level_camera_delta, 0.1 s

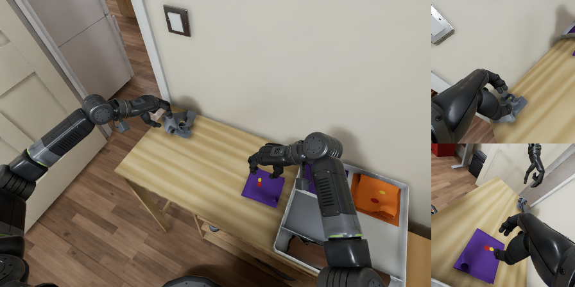R 118 669 361, -8 100 4, -91 -9 40, 39, tips 15 20 124, 24 74 125, 6 74 125, -10 41 66, -22 39 59. L -218 621 559, 31 94 16, -71 34 -62, 33, tips 15 -23 124, 24 -71 125, 6 -71 125, -10 -40 66, -21 -39 59. Base. Camera 1613, -4 81 58, 100 5 0

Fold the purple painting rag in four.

R490514506498500494501t500500500i500500500m500500500r500500499l500500500 L500500500500500500499t500500500r500500500l501500500 B500500500
